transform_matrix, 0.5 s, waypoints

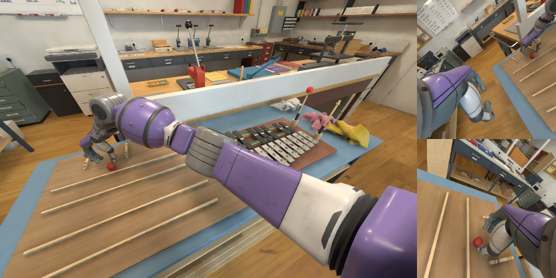R 626 143 60, 0 0 -100, 52 85 0, 39, tips 15 20 124, 24 74 125, 6 74 125, -10 40 66. L 400 437 263, 0 0 -100, -100 1 0, 16, tips 17 -25 107, 18 -69 108, 6 -44 74, -10 -41 66. Base. Head -26 40. Camera 173 -37 428, 69 -34 -64, -44 -90 0
right matrix: -0.855 0.519 -0.004 0.626 0.519 0.855 -0.003 0.143 0.002 -0.005 -1.000 0.060; gripper: 0.039; thumb: 0.015 0.020 0.124; index: 0.024 0.074 0.125; middle: 0.006 0.074 0.125; ring: -0.010 0.040 0.066
left matrix: -0.009 -1.000 -0.003 0.400 -1.000 0.009 0.003 0.437 -0.003 0.003 -1.000 0.263; gripper: 0.016; thumb: 0.017 -0.025 0.107; index: 0.018 -0.069 0.108; middle: 0.006 -0.044 0.074; ring: -0.010 -0.041 0.066
base: 0.000 0.000 0.000
head: -0.454 0.698

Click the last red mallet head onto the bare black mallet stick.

right matrix: -0.854 0.520 -0.004 0.627 0.520 0.854 -0.002 0.143 0.002 -0.004 -1.000 0.038; ring: -0.010 0.041 0.066
left thumb: 0.017 -0.026 0.107
